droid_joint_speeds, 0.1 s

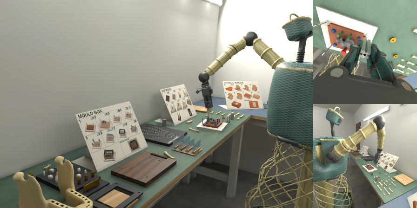R joints 131 11 34 104 -35 -58 35, 657 -34 1007, -26 -5 -96, 20 -98 0, 23. Torso joints 683. Base. Camera -272 1917 1487, 58 -78 -22, -79 -61 4

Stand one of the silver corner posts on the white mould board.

[-0.07, -0.03, -0.04, 0.00, -0.03, 0.09, 0.00, 1.00, 0.000, 0.000, 0.000, 0.00]
